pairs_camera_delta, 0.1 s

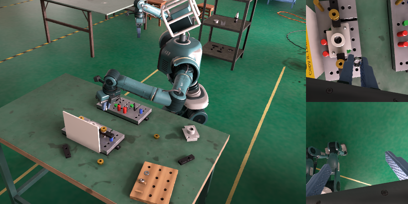R -107 -508 2048, -5 83 56, -9 -56 82, 110. L -237 24 1391, -27 63 73, 75 -33 57, 15. Base. Camera 1003, 5 -83 -56

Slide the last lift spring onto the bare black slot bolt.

L: position x=+16 y=-10 z=+37 rotation rx=-1.0 ry=+14.4 rz=+9.8 grip=-15 | base forward=+0 left=+0 turn_left=+0.0
